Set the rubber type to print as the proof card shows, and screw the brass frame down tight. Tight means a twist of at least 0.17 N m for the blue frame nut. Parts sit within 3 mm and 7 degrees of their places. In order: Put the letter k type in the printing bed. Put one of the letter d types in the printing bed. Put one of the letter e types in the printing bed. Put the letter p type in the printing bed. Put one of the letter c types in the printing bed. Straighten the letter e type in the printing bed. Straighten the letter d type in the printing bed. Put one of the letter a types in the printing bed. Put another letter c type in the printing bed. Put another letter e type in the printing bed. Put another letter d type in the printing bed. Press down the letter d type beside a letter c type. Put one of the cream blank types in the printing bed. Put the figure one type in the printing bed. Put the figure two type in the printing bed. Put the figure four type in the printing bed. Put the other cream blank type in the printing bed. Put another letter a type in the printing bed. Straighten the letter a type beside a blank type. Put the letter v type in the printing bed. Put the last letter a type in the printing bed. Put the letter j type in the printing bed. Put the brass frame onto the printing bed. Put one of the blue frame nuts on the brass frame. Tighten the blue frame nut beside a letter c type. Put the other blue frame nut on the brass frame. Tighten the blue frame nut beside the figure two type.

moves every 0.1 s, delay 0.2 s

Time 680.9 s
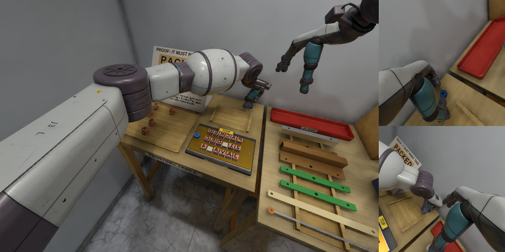C546 R585560365500600500495500600119t521486652i530630654m506630654e656564269 L579617402500600500426500433024t524473633i525411635m509445593e461551328 E497546

L500506500
L500506500
L500506500
L500505500
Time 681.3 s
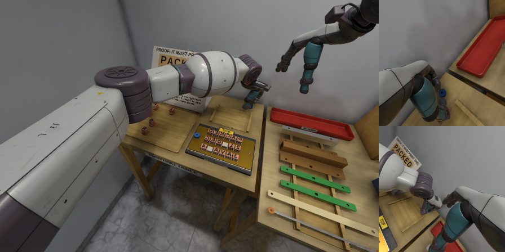C546 R585560365500600500495500600119t521486652i530630654m506630654e656564269 L579619402500600500426500433024t524473633i525411635m509445593e461552327 E497546

L500506500
L500506500
L500506500
L500504500
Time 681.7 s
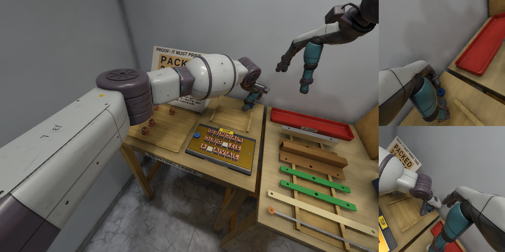C546 R585560365500600500495500600119t521486652i530630654m506630654e656564269 L579621402500600500426500433024t524473633i525411635m509445593e461553327 E497546

L500504500
L500503500
L500503500
L500500500
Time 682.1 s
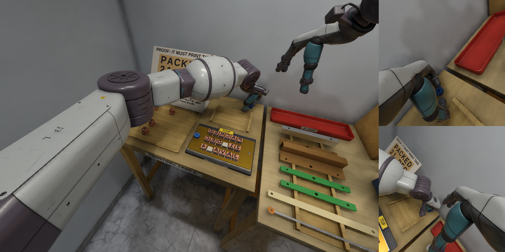C546 R585560365500600500495500600119t521486652i530630654m506630654e656564269 L579623402500600500426500433024t524473633i525412635m509445593e462555327 E497546

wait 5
Lt500498500i500502500
Lt500495500i501505500
hold
Li501505500
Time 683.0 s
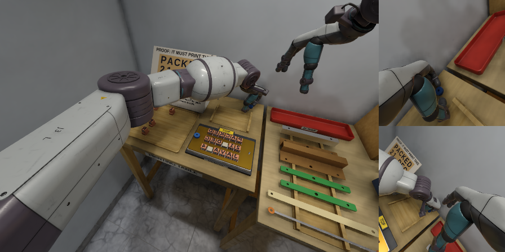C546 R585560365500600500495500600119t521486652i530630654m506630654e656564269 L579623402500600500426500433022t524472633i525413635m509445593e462555327 E497546

Lt500498500i500505500
Li500505500
Lt500498500i501505500
Lt500497500i501505500
